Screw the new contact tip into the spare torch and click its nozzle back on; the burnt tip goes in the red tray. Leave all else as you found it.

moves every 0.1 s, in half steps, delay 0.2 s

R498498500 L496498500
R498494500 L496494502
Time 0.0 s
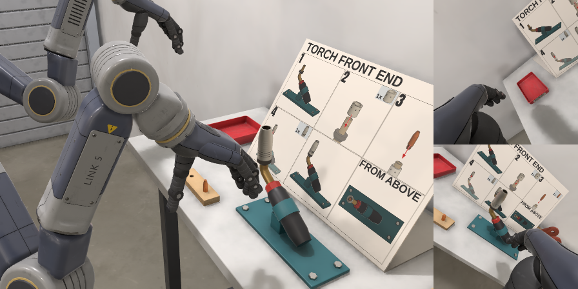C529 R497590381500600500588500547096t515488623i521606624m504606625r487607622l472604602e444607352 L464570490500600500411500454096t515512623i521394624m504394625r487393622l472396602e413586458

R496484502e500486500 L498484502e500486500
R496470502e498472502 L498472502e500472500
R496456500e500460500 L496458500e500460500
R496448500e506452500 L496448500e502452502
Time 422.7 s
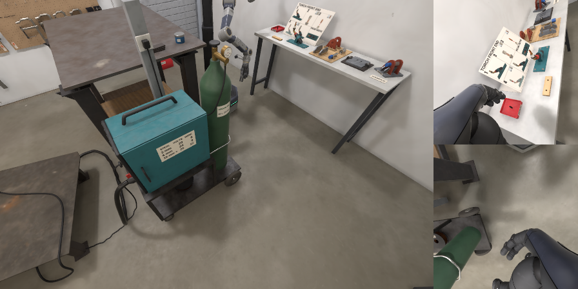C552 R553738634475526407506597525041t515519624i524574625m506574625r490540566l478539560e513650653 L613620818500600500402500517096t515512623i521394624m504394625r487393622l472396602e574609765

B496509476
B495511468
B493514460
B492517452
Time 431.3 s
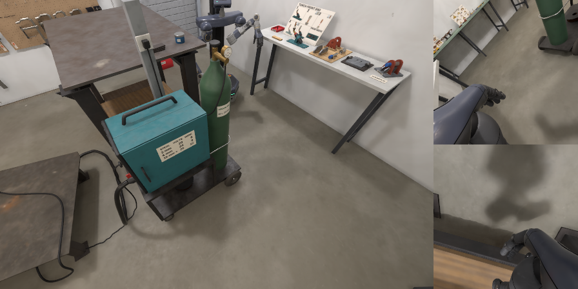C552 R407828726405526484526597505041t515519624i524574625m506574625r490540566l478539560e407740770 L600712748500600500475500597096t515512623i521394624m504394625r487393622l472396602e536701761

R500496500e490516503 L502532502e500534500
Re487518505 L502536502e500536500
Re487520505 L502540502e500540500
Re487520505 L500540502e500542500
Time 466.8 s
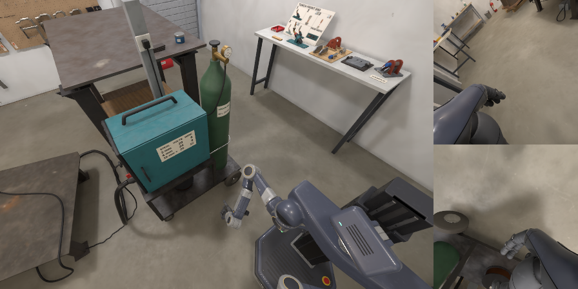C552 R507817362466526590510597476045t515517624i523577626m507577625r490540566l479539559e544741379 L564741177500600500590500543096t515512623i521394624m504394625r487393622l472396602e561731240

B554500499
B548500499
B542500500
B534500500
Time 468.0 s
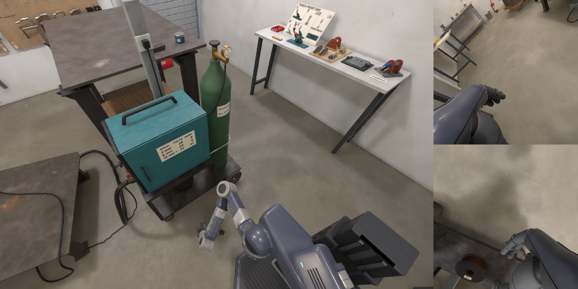C552 R468817335466526590509597476045t515517624i523577626m507577625r490540566l479539559e509741354 L524741150500600500590500543096t515512623i521394624m504394625r487393622l472396602e525731215

hold
hold
B502500500
B507500500
B515499500
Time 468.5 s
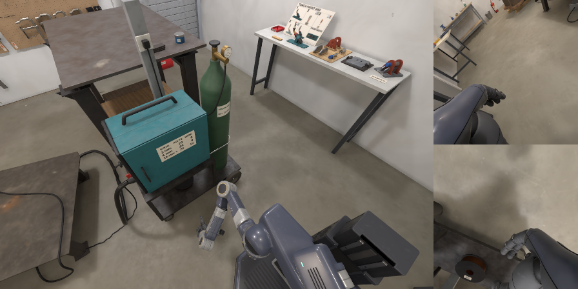C552 R468817335466526590509597476045t515517624i523577626m507577625r490540566l479539559e509741354 L524741149500600500590500543096t515512623i521394624m504394625r487393622l472396602e525731215

B523499500
B531499499
B538498499
B544498499
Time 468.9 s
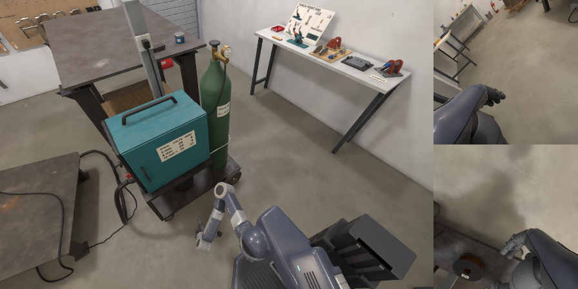C552 R463817332466526590509597476045t515517624i523577626m507577625r490540566l479539559e504741351 L519741146500600500590500543096t515512623i521394624m504394625r487393622l472396602e520731212

B550498500
B555497499
B559497499
B563497499
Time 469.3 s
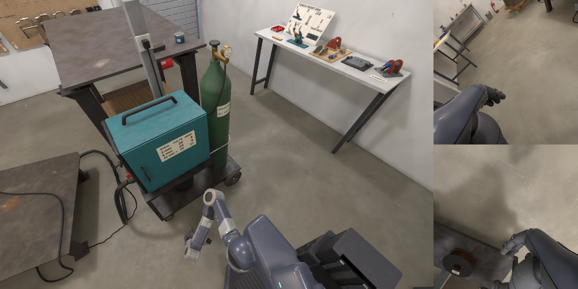C552 R448817322466526591509597476045t515517624i523577626m507577625r490540566l479539559e488741341 L503741136500600500591500542096t515512623i521394624m504394625r487393622l472396602e504731202

B566497499
B568497499
B569497499
B570496499
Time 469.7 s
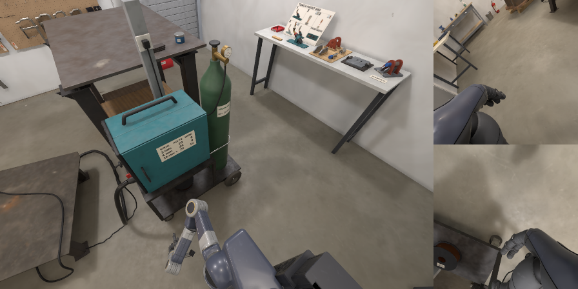C552 R424817307467526591509597476045t515517624i523577626m507577625r490540566l479539559e465741326 L479741122500600500591500542096t515512623i521394624m504394625r487393622l472396602e480731187

B569496499
B567497499
B564497499
B560497499
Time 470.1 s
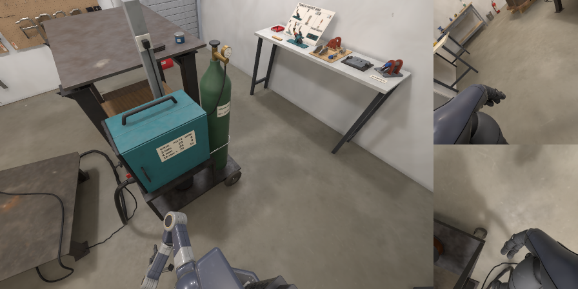C552 R399817291467526591509597476045t515517624i523577626m507577625r490540566l479539559e439741310 L453741106500600500591500542096t515512623i521394624m504394625r487393622l472396602e454731171

B556498499
B552498500
B546498500
B539498499
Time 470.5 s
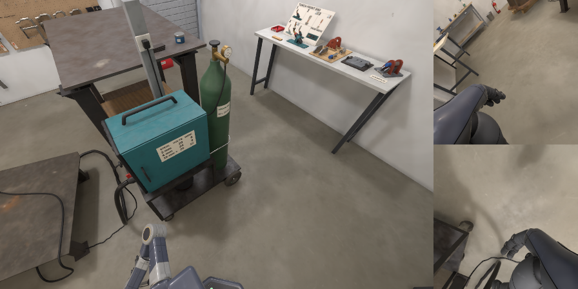C552 R376817278467526591509597476045t515517624i523577626m507577625r490540566l479539559e417741296 L430741092500600500591500542096t515512623i521394624m504394625r487393622l472396602e431731157

B532498499
B525499500
B517499500
B509500500
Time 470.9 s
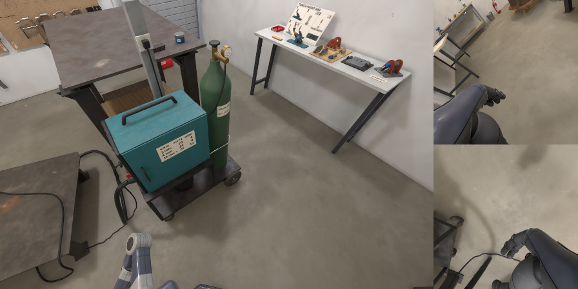C552 R361817268468526591509597476045t515517624i523577626m507577625r490540566l479539559e402741287 L414741082500600500591500541096t515512623i521394624m504394625r487393622l472396602e416731148

hold
hold
hold
hold
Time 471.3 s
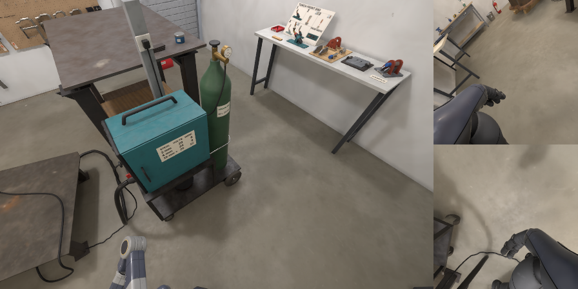C552 R357817266467526591509597476045t515517624i523577626m507577625r490540566l479539559e398741284 L410741080500600500591500542096t515512623i521394624m504394625r487393622l472396602e412731145

hold
R498498498
R491496495500500504500
R479494490497498508500
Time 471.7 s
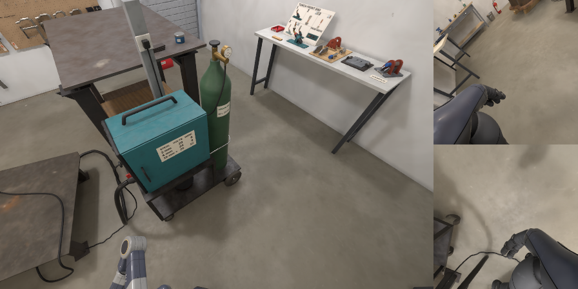C552 R357817266467526591509597476045t515517624i523577626m507577625r490540566l479539559e398741284 L410741080500600500591500542096t515512623i521394624m504394625r487393622l472396602e412731145

R468492482495496509500
R457488475494494513500e489512493
R445484468494494517500e485518490
R434478460492494521500e479516488
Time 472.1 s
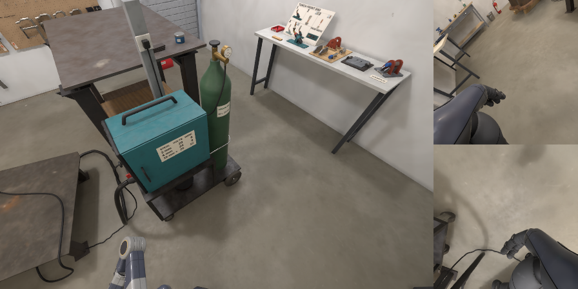C552 R352816263465526590505596474045t515517624i523577626m507577625r490540566l479539559e396741284 L410741080500600500591500542096t515512623i521394624m504394625r487393622l472396602e412731145

R425472453489492525500e480520486
R420466446487492527500e476520483
R414460442487492529500e472524479
R411452435484492530500e471524476
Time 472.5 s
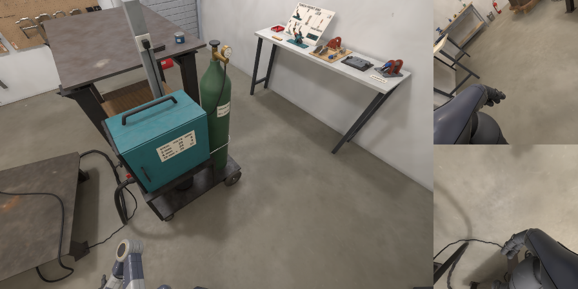C552 R338812255457526586492594467045t515517624i523577626m507577625r490540566l479539559e392745281 L410741080500600500591500542096t515512623i521394624m504394625r487393622l472396602e412731145

R411442431482492534500e471526472
R412434429482492536500e469528470
R412428427480492536500e468530466
R416420428478494536500e468534460
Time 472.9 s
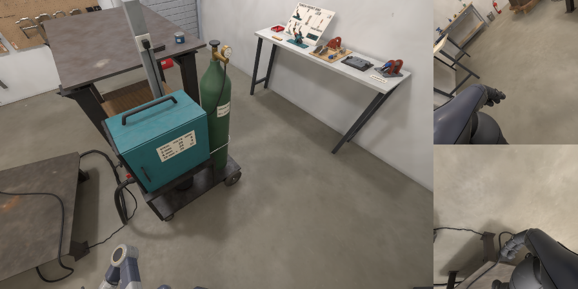C552 R318801240447525581473585455045t515517624i523577626m507577625r490540566l479539559e386751275 L410741080500600500591500542096t515512623i521394624m504394625r487393622l472396602e412731145

R419414432476496535500e471534458
R427412437474498535500e471536454
R432412444474500533500e473538451
R439414453472502531500e476538447
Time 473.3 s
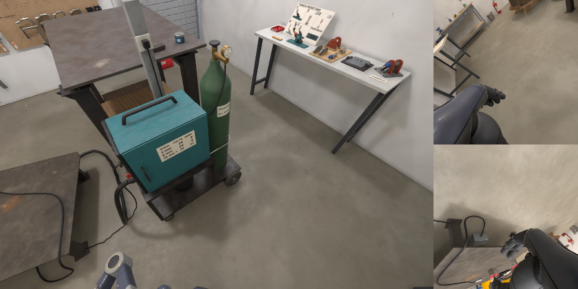C552 R298784224437524574455567441045t515517624i523577626m507577625r490540566l479539559e378758267 L410741080500600500591500542096t515512623i521394624m504394625r487393622l472396602e412731145

R444418461470504529500e478538443
R451426472471506527500e483540440
R455436485471508525500e487540438
R460448495471510521500e489538436
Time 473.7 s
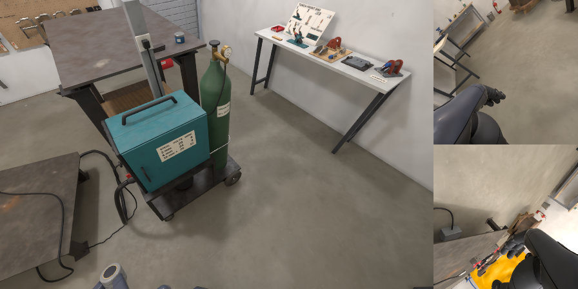C552 R284766214434525571441540430045t515517624i523577626m507577625r490540566l479539559e373765255 L410741080500600500591500542096t515512623i521394624m504394625r487393622l472396602e412731145

R466464502472512517500e493538435
R469480508472514513500e498536433
R472494513471514511500e503534436
R478504518467514508500e507532438
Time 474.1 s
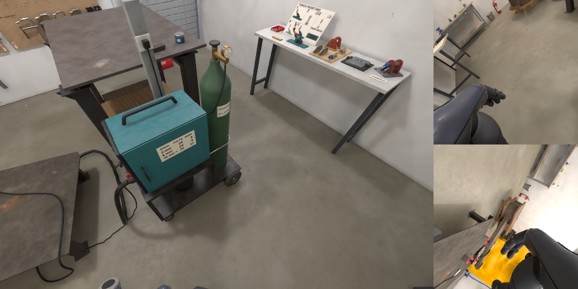C552 R275755212435531570431515429045t515517624i523577626m507577625r490540566l479539559e370774241 L410741080500600500591500542096t515512623i521394624m504394625r487393622l472396602e412731145

R482512518463512508500e511530441
R484518518461512508500e514528445
R488520519457512509500e514524449
R492520521454514511500e515522453
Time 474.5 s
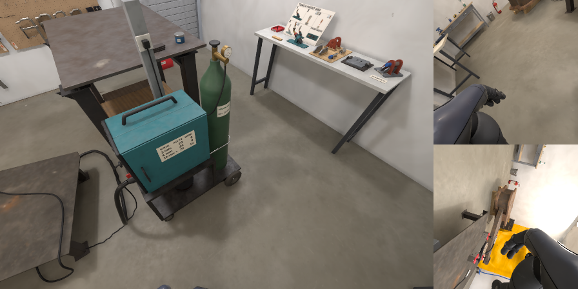C552 R269757215440546566423493436045t515517624i523577626m507577625r490540566l479539559e371781227 L410741080500600500591500542096t515512623i521394624m504394625r487393622l472396602e412731145

R493520525454514511500e517520458
R495524528454514511500e517516460
R499528530454516511500e518516462
R500532532459516509500e518514466
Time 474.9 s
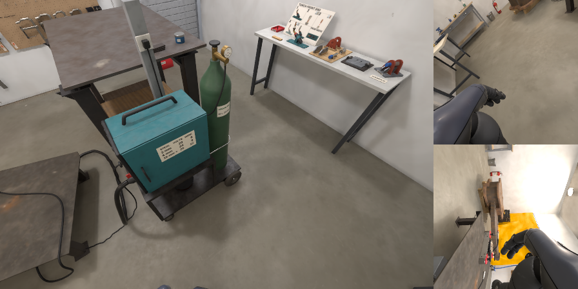C552 R266762220443562553419468451045t515517624i523577626m507577625r490540566l479539559e375785217 L410741080500600500591500542096t515512623i521394624m504394625r487393622l472396602e412731145

R504536535461516508500e520514468
R506538535463518508500e520512470
R508540535467518508500e519512472
R510540535471516507500e517510476
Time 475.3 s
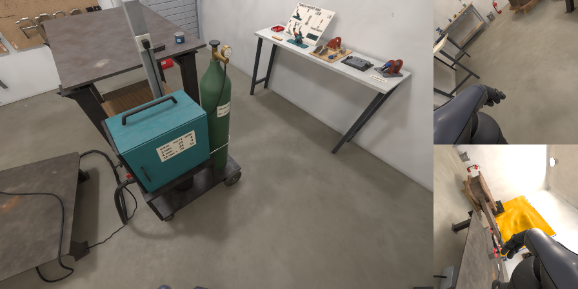C552 R266770226444574537417450475045t515517624i523577626m507577625r490540566l479539559e379789210 L410741080500600500591500542096t515512623i521394624m504394625r487393622l472396602e412731145

R514542534473516505500e517508478
R514540532475516503500e516506480
R515538530479514504500e514506483
R515534528481514504500e512506485
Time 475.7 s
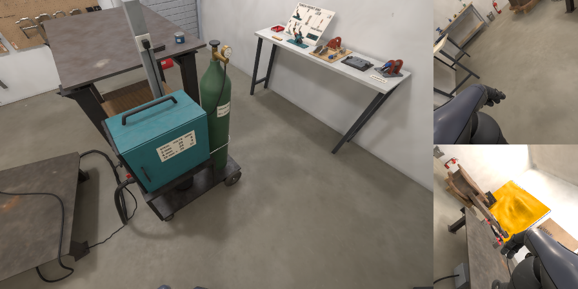C552 R268780234444579526418443498045t515517624i523577626m507577625r490540566l479539559e383791204 L410741080500600500591500542096t515512623i521394624m504394625r487393622l472396602e412731145

R515530526484512502500e510504487
R514526522488510503500e509504489
R512522518490510503500e509504491
R511518513492508501500e507502493
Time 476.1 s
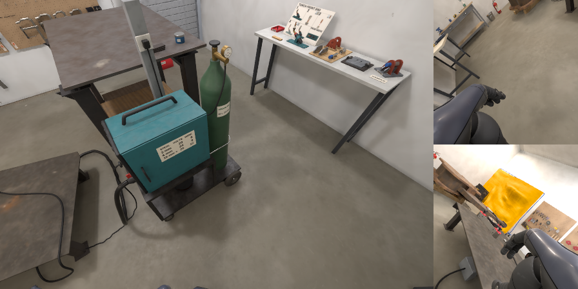C552 R271788240445581520420442515045t515517624i523577626m507577625r490540566l479539559e386792201 L410741080500600500591500542096t515512623i521394624m504394625r487393622l472396602e412731145

R509512511494504499500e503500494
R507506507496502500500
hold
R502498500
